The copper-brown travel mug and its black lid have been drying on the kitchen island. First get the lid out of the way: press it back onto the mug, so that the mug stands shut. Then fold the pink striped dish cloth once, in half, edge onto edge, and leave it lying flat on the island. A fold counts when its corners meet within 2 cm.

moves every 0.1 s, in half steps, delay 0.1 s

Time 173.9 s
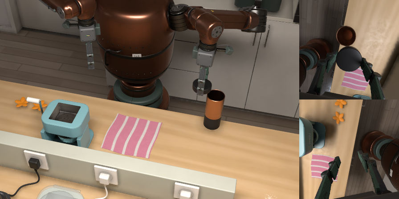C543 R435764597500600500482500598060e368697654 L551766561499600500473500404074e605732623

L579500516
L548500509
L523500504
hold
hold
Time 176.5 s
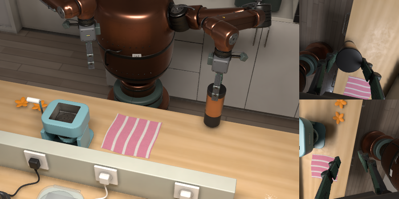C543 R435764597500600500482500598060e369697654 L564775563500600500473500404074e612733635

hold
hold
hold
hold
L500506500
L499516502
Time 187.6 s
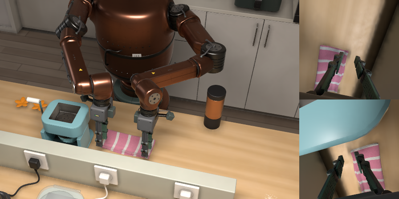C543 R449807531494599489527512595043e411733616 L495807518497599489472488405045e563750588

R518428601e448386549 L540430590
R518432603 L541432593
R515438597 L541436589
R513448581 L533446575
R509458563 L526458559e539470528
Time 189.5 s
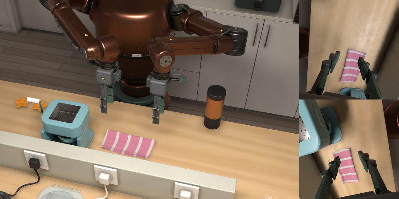C543 R453789557494599489528512595060e400709628 L505789542497599489472488405061e581740598

done
